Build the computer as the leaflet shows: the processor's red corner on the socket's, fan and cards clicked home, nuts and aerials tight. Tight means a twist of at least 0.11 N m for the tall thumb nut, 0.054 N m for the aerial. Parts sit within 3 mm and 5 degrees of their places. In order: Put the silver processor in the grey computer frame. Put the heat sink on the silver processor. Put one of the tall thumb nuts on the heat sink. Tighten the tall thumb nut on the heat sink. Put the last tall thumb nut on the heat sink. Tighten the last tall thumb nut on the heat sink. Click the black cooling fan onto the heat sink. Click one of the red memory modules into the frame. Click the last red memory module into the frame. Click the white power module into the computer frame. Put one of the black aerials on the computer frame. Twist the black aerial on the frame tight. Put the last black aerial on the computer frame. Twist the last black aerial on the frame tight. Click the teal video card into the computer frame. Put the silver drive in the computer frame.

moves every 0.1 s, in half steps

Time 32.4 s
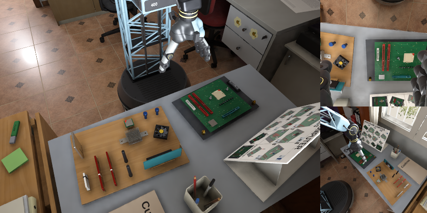C552 R521636413500600500588500548152t500408676i530590678m500590678r470590678e484489491

R587514526500496500500
R587516528
R589516528500498498500
R589516530500496498500
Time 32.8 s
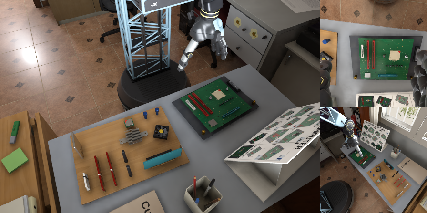C552 R539639418500600500587500550152t500408676i530590678m500590678r470590678e491490488

R587514526
R568512520
R548508513500498500500
R526504507
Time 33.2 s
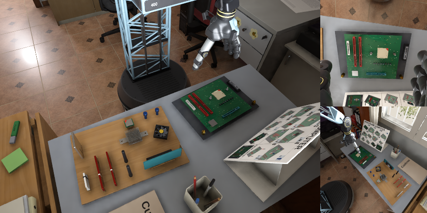C552 R551641422499600500586501551152t500408676i530590678m500590678r470590678e498492486

hold
hold
hold
R502500500
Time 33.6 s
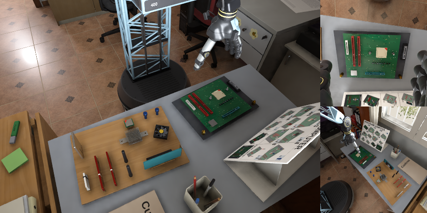C552 R552642422500600500586500551152t500408676i530590678m500590678r470590678e499492486

R508502494498500498500
R516504486496500496500
R531506471492498494500
R545506457488496492500
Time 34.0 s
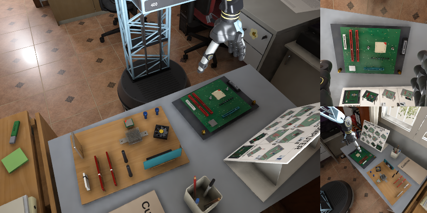C552 R556642419502600497586500552152t500408676i530590678m500590678r470590678e500493484

R555508449486496490500
R559508445484496488500
R563508445482496488500
R565508442482496488500
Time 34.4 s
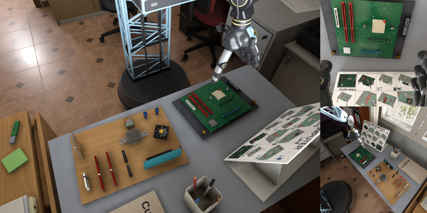C552 R568644408509599487584500554152t500408676i530590678m500590678r470590678e504497479

R565508444482496488500
R563506443482496488500
R565506444482496488500
R563504445482496488500
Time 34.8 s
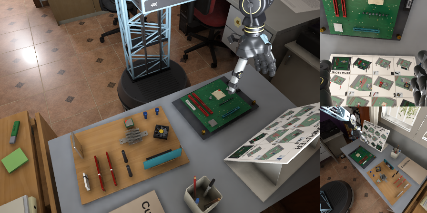C552 R583646394517595475582500557152t500408676i530590678m500590678r470590678e510501474

R557504447484496488500
R551502451486496488500
R535504463488498490500
R523504475490498494500
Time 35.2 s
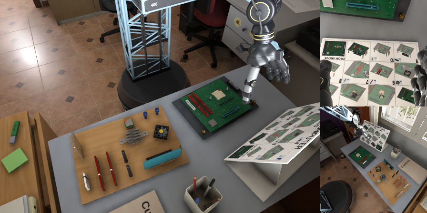C552 R592646385524591467581500558152t500408676i530590678m500590678r470590678e515506471

R510502492
R502500496
hold
hold
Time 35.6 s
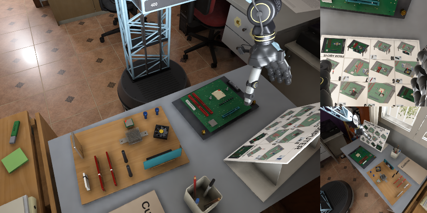C552 R593646384524591466581500559152t500408676i530590678m500590678r470590678e517506471

R490500500500502500500
R474502499502502500500
R450502495504504502500
R430502492506506502500
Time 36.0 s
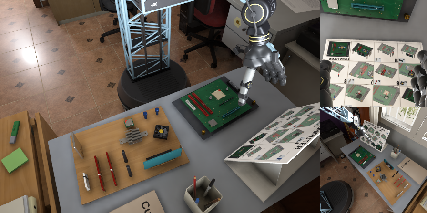C552 R586647384523591467582500557152t500408676i530590678m500590678r470590678e514505471

R416500490508508504500
R406500492508508504500
R404500494508508504500
R406498494508508504500
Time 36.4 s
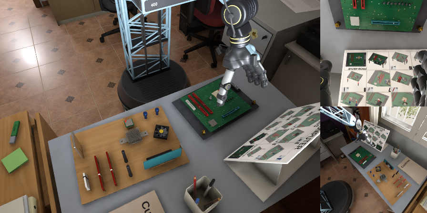C552 R569647383520593470585499553152t500408676i530590678m500590678r470590678e503504470

R408498494510508504500
R408500494510506504500
R408502492508508504500
R410500492508508504500
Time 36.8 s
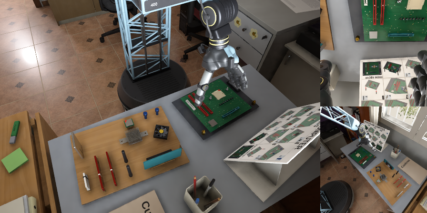C552 R548647382516596475588498547152t500408676i530590678m500590678r470590678e492502470

R410500492508508504500
R408498490508508504500
R408498492508508504500
R410498494508508504500
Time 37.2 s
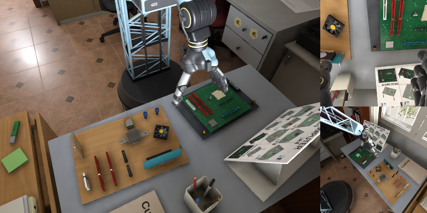C552 R529647380512597480590498543152t500408676i530590678m500590678r470590678e482502471

R408500494508508504500
R406500492508508504500
R406502492508508506500
R406502492508508506500
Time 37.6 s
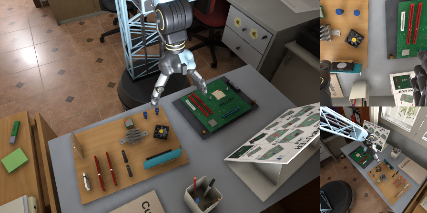C552 R510647379508598484593498537152t500408676i530590678m500590678r470590678e473503471

R408502494508508504500
R408500494508508504500
R408496492508508504500
R408494492508508504500
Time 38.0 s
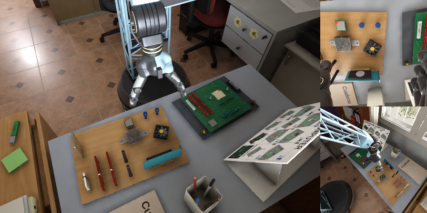C552 R491647378506599490595498532152t500408676i530590678m500590678r470590678e466504471

R406498490508508504500
R408502490508508506500
R410504490508508506500
R410502494508508504500
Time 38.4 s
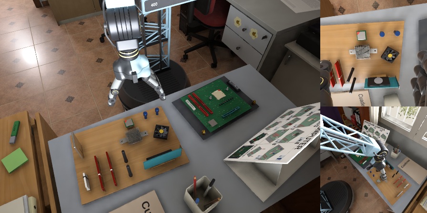C552 R472647376502600495596499527152t500408676i530590678m500590678r470590678e459506471

R410500496508508504500
R418500498508506504500
R440502497506504504500
R460502499
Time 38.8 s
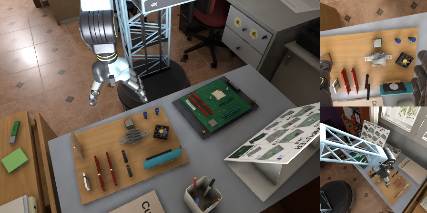C552 R457647376501600500597499523152t500408676i530590678m500590678r470590678e453509470

R480500498500502502500
hold
hold
hold
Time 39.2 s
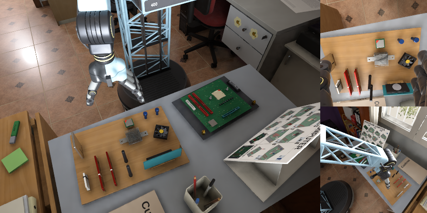C552 R456647376500600500597500522152t500408676i530590678m500590678r470590678e453510470

hold
Ri500506497r500506497
Ri500517492r500517492
Ri500524487r500524487
Ri500526483r500526483
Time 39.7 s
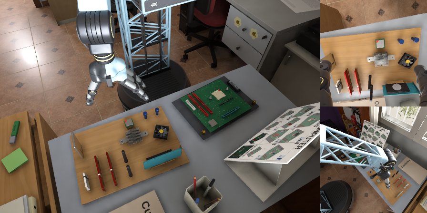C552 R456647376500600500597500522152t500408676i530606671m500590678r470606671e453510470

Ri500518486r500518486
Ri500511491r500511491
hold
hold
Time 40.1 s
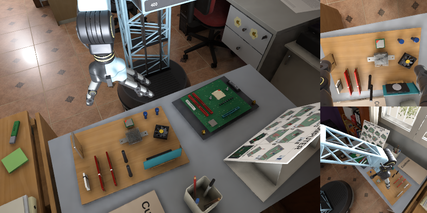C552 R456647376500600500597500522152t500407676i530625656m500590678r470625656e453510470

R502504502t500502500m500499500
R502510502500498500500t500505500m500495500
R504520502500496500500t500508500m500492500
R506528502500494500500t500510500m500490500
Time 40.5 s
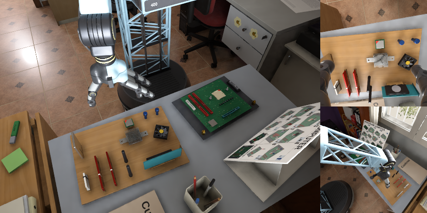C552 R456649376500600500597500524148t500413676i530625656m500585679r470625656e452510469

R508534504500494500500t500510499m500490499
R508536504500494500500t500509499m500490499
R508536504500494500500t500507500m500490500
R510534504500494500500t500506500m500490500
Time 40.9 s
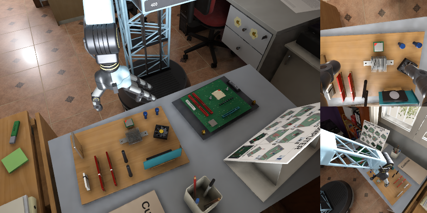C552 R458657377500600500596500528122t500425676i530625656m500570678r470625656e452513466

R510534504500494500500t500507500m500489500
R508536504500494500500t500507500m500489500
R508538502500492500500t500508500m500489500
R508536502500492500500t500508499m500489500
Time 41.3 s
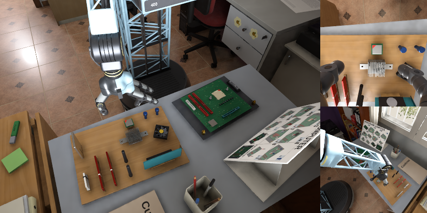C552 R460665377500600500594500533100t500433676i530625656m500556678r470625656e452517463

R510536504500494500500t500509500m500489500
R508536504500494500500t500509500m500489495
R506536502498494500500t500509500m500489490
R504536502498494500500t500509500m500489486
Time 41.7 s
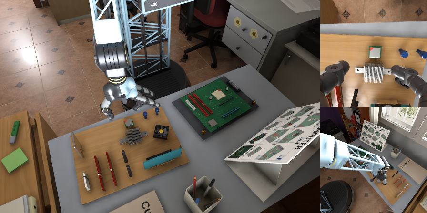C552 R461672378500600500593500537075t500443676i530625656m500541670r470625656e452520459

R504536502500496500500t500509500m500495493
R504534502t500509497m500496492
R504534502500498500500t500510492
R502530502t500511487
